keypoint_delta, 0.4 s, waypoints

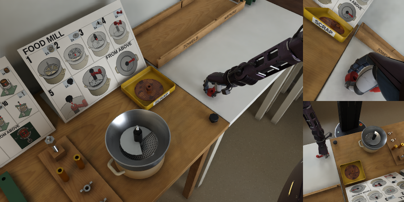R 231 776 638, -7 100 -3, -60 -1 80, 18, tips 13 23 104, 21 51 105, 5 57 105, -8 35 48, -18 35 43. Base. Camera 804, 0 79 61, 100 0 0

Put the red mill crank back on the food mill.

R499453500492500512509500489t503528488i497488495m499484493r500500500l500500500 B500500500
